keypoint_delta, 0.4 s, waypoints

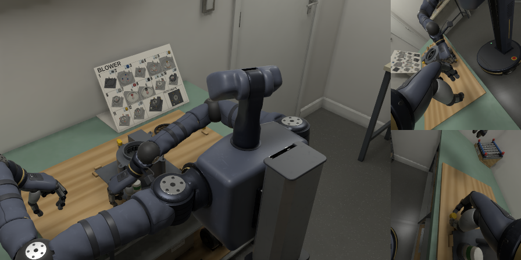R -228 1005 995, 0 100 0, -95 0 -30, 5, tips 15 31 124, 16 59 125, 6 44 72, -10 40 63, -21 39 57. L -402 865 841, 0 100 0, -81 0 -59, 40, tips 15 -19 124, 24 -74 125, 6 -75 125, -10 -41 66, -22 -39 60. Base. Camera 1050, 1 57 82, 100 -2 0

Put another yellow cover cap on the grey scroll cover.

R492439557494500497504500502t501508498i501494498m500500495r500500495l500500497 L500500500t500500500i500500500m500500500r500500499l500500500 B500500500
